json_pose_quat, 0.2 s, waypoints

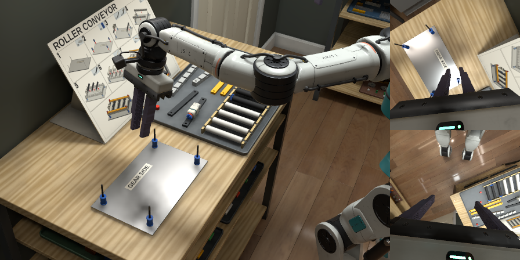R 439 33 1103, 0 0 -100, 0 100 0, 128. L 353 720 921, -4 19 -98, 98 20 0, 28. Base. Camera -530 1118 1732, 65 -41 -64, -51 -86 4
{"right": {"position": [0.439, 0.033, 1.103], "rotation": [0.000, 0.000, 1.000, 0.000], "gripper": 0.128}, "left": {"position": [0.353, 0.720, 0.921], "rotation": [0.076, -0.629, -0.771, -0.064], "gripper": 0.028}, "base": [0.000, 0.000, 0.000]}

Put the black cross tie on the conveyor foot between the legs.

{"left": {"position": [0.388, 0.667, 0.920], "rotation": [0.052, -0.598, -0.799, -0.041]}}
